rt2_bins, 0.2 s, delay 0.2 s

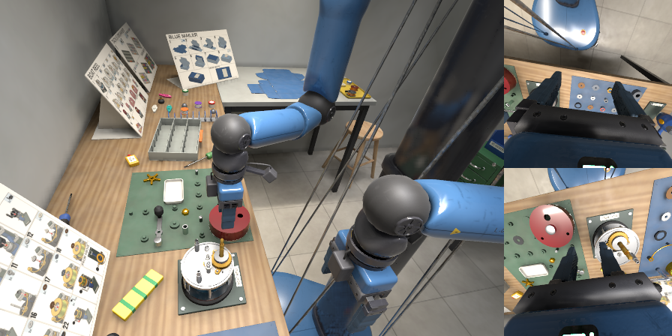R 331 -38 156, 1 0 -100, -1 100 0, 42. L 159 202 192, 0 0 -100, 0 100 0, 94. Base. Camera 407 399 645, -22 -76 -61, -97 21 9

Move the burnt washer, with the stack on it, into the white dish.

0 134 151 133 128 128 128 140 128 128 128 128 128 128 0 128 128 128
